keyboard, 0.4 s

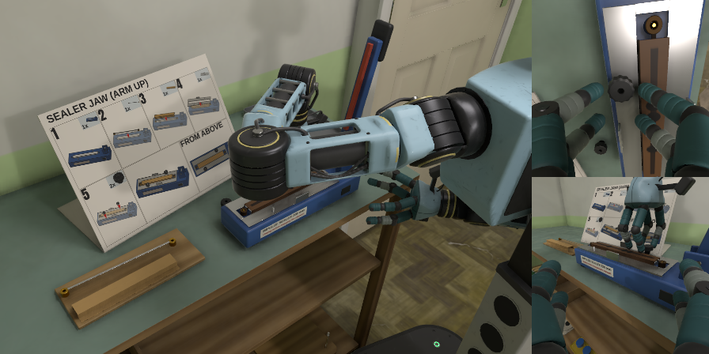R 259 665 803, -98 2 18, 18 -1 98, 112, tips 19 -66 131, 19 66 131, -19 66 131, -19 -66 131. L 78 672 891, 0 100 0, 53 0 -85, 32, tips 19 25 131, 19 -24 131, -19 -24 131, -19 24 131. Base. Camera 757, 2 62 79, 100 -4 0

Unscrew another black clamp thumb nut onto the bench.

L> x10 thumb 0 -6 0 index 0 5 0 middle 0 5 0 ring 0 -5 0
